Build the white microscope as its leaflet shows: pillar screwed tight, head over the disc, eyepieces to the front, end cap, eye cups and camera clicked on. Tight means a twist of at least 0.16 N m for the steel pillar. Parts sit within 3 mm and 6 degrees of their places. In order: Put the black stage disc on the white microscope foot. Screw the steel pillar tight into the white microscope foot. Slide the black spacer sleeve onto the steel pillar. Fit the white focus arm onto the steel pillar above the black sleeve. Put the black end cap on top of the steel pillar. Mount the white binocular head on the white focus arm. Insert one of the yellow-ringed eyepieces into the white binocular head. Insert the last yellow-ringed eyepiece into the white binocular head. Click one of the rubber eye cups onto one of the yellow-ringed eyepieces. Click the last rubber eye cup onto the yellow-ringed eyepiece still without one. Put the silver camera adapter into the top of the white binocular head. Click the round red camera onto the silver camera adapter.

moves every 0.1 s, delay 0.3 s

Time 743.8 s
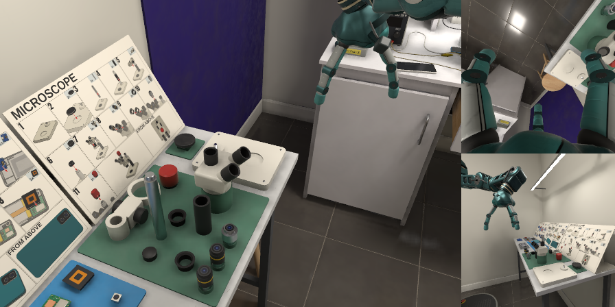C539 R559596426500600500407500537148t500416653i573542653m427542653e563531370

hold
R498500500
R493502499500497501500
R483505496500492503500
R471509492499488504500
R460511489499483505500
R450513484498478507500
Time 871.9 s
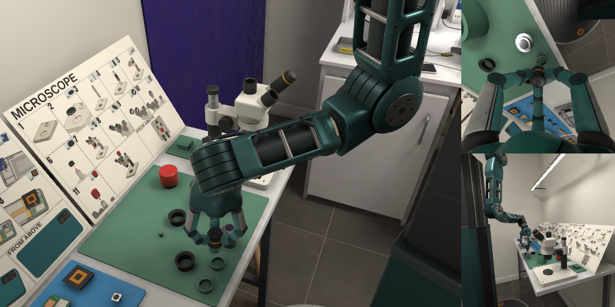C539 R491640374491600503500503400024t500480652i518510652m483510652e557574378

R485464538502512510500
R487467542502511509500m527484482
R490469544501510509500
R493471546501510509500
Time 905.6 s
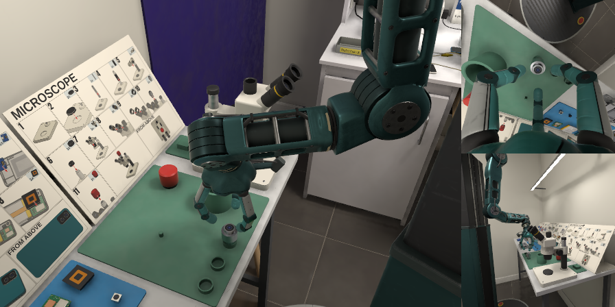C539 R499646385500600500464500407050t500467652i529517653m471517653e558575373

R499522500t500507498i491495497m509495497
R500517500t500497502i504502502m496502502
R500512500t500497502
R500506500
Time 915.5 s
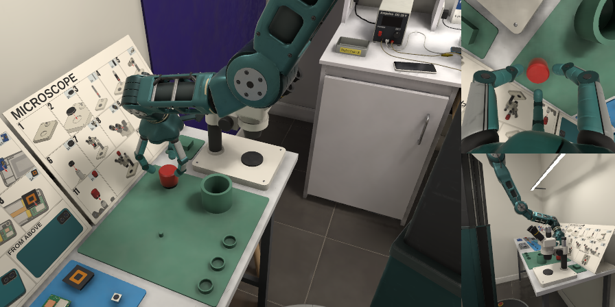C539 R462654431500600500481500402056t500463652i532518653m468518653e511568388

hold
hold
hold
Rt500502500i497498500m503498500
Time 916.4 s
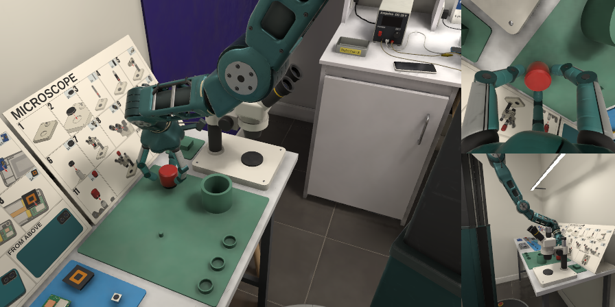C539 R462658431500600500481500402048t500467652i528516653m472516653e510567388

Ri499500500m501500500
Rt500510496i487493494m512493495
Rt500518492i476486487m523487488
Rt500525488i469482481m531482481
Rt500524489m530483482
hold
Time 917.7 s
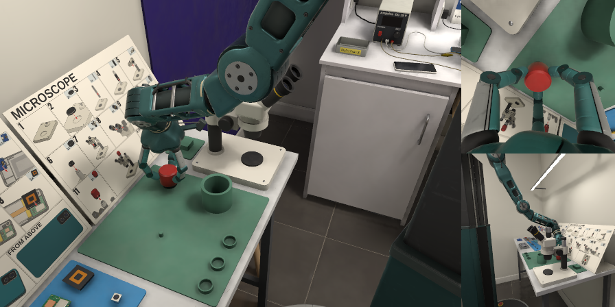C539 R462658431500600500481500402039t500472652i524514652m476514652e511568388

R514456504500498500500
R517451505500497500500
R519449506
R520449508500498499500
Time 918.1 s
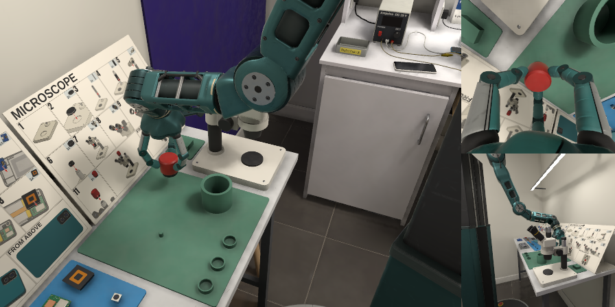C539 R464645432499600501483501401039t500472652i524514652m476514652e520572384

R521450508500498499500
R522450508
R523451509499499500500
R524452510
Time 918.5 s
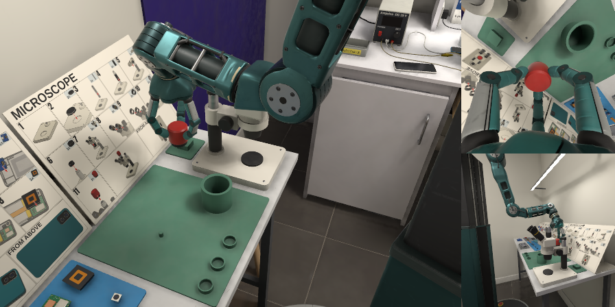C539 R472623435499600501487501401039t500472652i524514652m476514652e527574382

R527453512500499499500
R530456513500499499500
R534462514i470484483m530484483
R537469516500500500500i470484483m530484483
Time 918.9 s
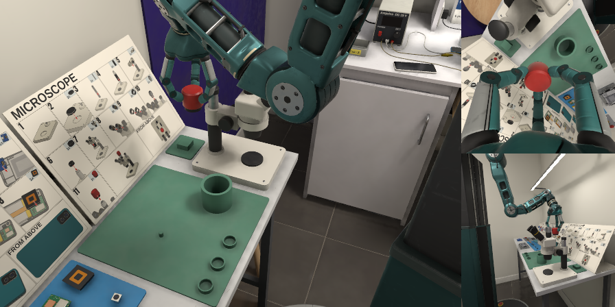C539 R482602438498600500488500401039t500472652i524514652m476514652e528574384

R538479516i470484483m530484483
R537489515i470484483m530484483
R532497513500502499500i470484483m530484483
R526502510i470484483m530484483
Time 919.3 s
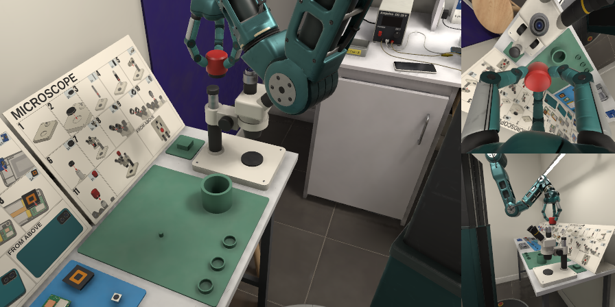C539 R497587444498600501489500401039t500472652i524514652m476514652e529573389

R517505506501502500500i470484483m530484483
R509506503i470484483m530484483
R504504502i470484483m530484483
Ri470484483m530484483
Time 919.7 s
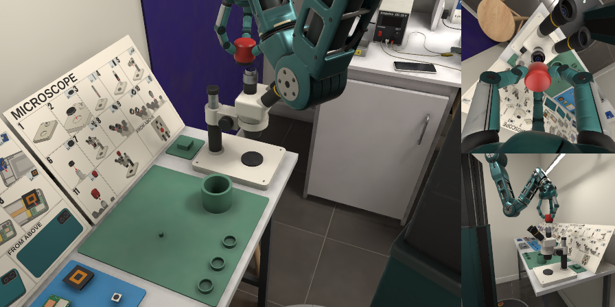C539 R510586449499600500487500401039t500472652i524514652m476514652e533574389

R500500500i469484483m530485483
Ri469484483m530485483
R500501500i469484483m530485483
R500504500i470485483m530485483
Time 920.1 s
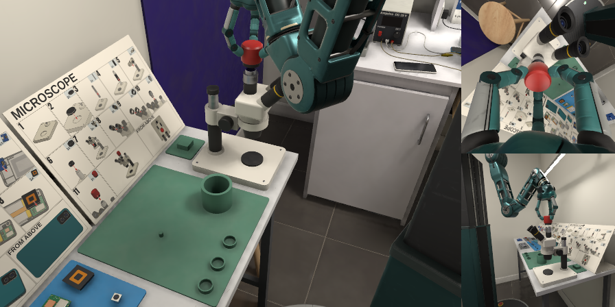C539 R512587450498600501486501401039t500472652i524514652m476514652e534574388

R499508500499500500500i470485483m530485483
R499509500i469485483m530485483
R500509500i469485483m530485483
R500508500i469485483m530485483
R500507499i469485483m530485483
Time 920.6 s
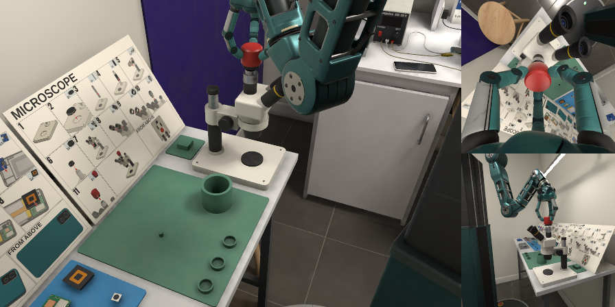C539 R512590450498600500486500401039t500472652i524514652m476514652e535574387

Ri469485483m531485482
Ri469485483m531485483
R500502500i469485483m530485483
Ri469485483m530485483
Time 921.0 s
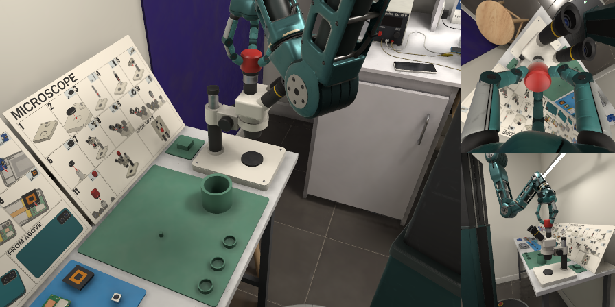C539 R512593450498600501486500401039t500472652i524514652m476514652e536574386

R500500500500500500500i469485483m531485483
Ri469485483m531485483
Ri469485483m531485482
Ri469485483m531485482
R500500500i469485483m531485483
Ri469485483m531485483
Ri469485483m531485482
Ri469485483m531485482
Rt500522491i470486484m529486484
R500501500t500511496i485493494m515493494
R500502500t500499500i500500501m500500501
Ri501500500m499500500
Rt500499500i501501500m499501500
Rt500499499i501501499m499501499
Rt500497500i502501500m498501500
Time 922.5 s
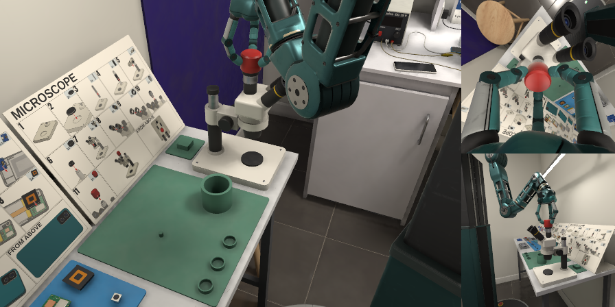C539 R512593450498600501486501401042t500470652i525514653m475514653e536574386

R500496500t500490500i509505500m491505500
R500488500t500492501
R500482500i506503500m494503500
R500480500t500499500
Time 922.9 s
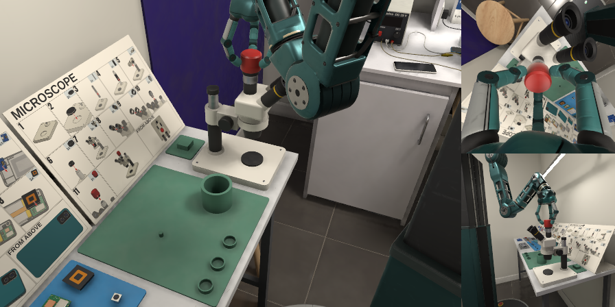C539 R512593450498600500486500401047t500468652i527516652m473516652e536574386

R500481500499500499500
R500485500499500498500
R500490500
hold
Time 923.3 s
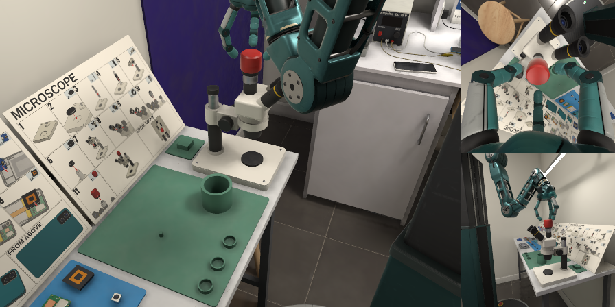C539 R512585450498600501486500401062t500461653i534520653m466520652e533573391

hold
hold
hold
hold
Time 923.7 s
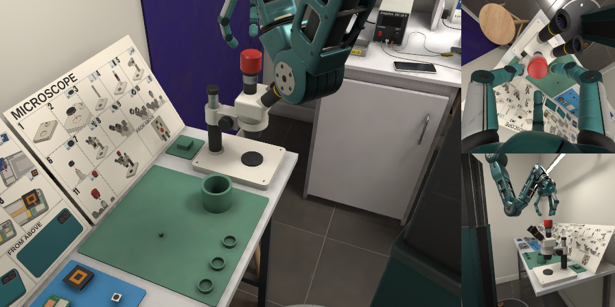C539 R512582450500600500486500401062t500461652i534520653m466520652e531572393

hold
hold
hold
hold
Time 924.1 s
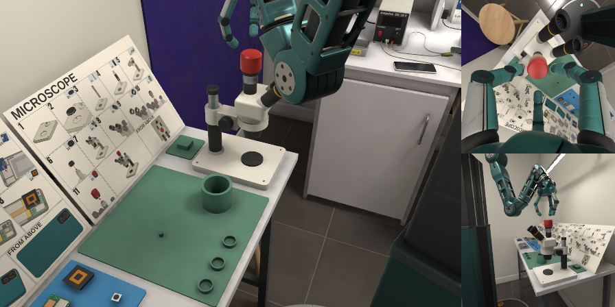C539 R512582450500600500486500401062t500461652i534520653m466520652e531572393

hold
hold
hold
hold
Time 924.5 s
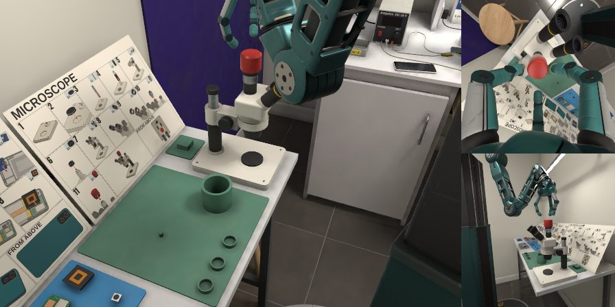C539 R512582450500600500486500401062t500461652i534520653m466520652e531572393

done
